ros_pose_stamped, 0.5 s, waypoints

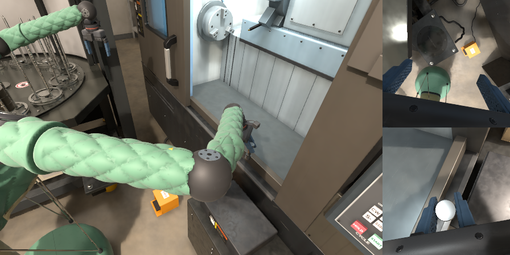R 570 -933 867, -10 -57 -82, -98 18 0, 27. L 807 -19 1146, 0 0 -100, 0 -100 0, 110. Camera -178 -833 1580, 74 20 -64, 27 -96 0
right_pose: {position: {x: 0.5704, y: -0.9325, z: 0.8665}, orientation: {x: 0.610, y: -0.732, z: 0.196, w: 0.231}}
right_gripper: {position: 0.0275}
left_pose: {position: {x: 0.8074, y: -0.0186, z: 1.1463}, orientation: {x: -1.000, y: -0.001, z: 0.001, w: 0.001}}
left_gripper: {position: 0.1100}

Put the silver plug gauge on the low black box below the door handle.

right_pose: {position: {x: 0.4250, y: -0.9118, z: 0.7474}, orientation: {x: 0.610, y: -0.733, z: 0.193, w: 0.231}}
right_gripper: {position: 0.0000}
left_pose: {position: {x: 0.8072, y: -0.0187, z: 1.1462}, orientation: {x: -1.000, y: -0.001, z: 0.000, w: 0.001}}
